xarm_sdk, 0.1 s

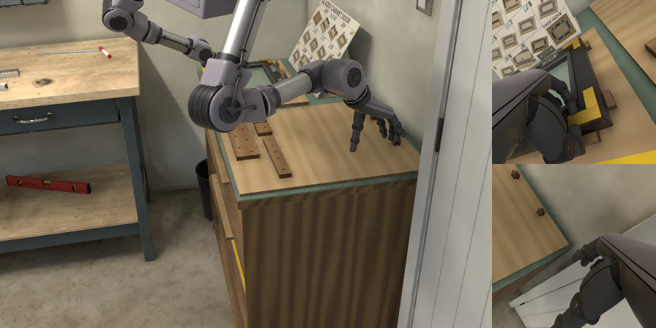R 257 -318 172, -1 -10 -100, 100 5 -2, 96, tips 15 -12 123, 26 105 124, 5 106 125, -16 106 122, -40 102 103. L 254 432 35, 0 0 -100, -99 12 0, 6, tips 15 -31 108, 22 -59 109, 5 -44 66, -12 -41 59, -27 -39 53. Base. Camera -613 -1240 843, 42 76 -51, 86 -50 -4
right.set_servo_cartesian([257.1, -317.7, 172.5, -179.1, 5.5, 92.8])
right.set_gripper_position(850)
right.move_thumb(15.0, -12.0, 123.1)
right.move_index(25.9, 105.4, 124.4)
right.move_middle(5.0, 106.2, 125.3)
right.move_ring(-16.1, 106.2, 121.7)
right.move_little(-39.7, 102.0, 103.2)
left.set_servo_cartesian([253.7, 431.9, 35.2, 179.9, 0.0, -97.1])
left.set_gripper_position(50)
left.move_thumb(15.5, -30.9, 107.7)
left.move_index(22.0, -59.4, 109.4)
left.move_middle(5.0, -43.6, 66.1)
left.move_ring(-11.6, -41.2, 59.0)
left.move_little(-27.4, -38.8, 53.3)
base.move(0.0, 0.0, 0.0)

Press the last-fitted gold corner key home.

right.set_servo_cartesian([256.7, -317.6, 172.4, -179.1, 5.5, 92.8])
right.move_thumb(15.0, -11.9, 123.1)
right.move_ring(-16.1, 106.2, 121.8)
left.set_servo_cartesian([252.9, 432.5, 37.2, 179.9, 0.1, -97.2])
left.set_gripper_position(19)
left.move_thumb(15.6, -32.6, 106.8)
left.move_index(22.0, -56.2, 108.0)
left.move_middle(5.0, -43.6, 66.6)
left.move_ring(-11.4, -41.2, 59.5)
left.move_little(-27.2, -38.9, 53.2)
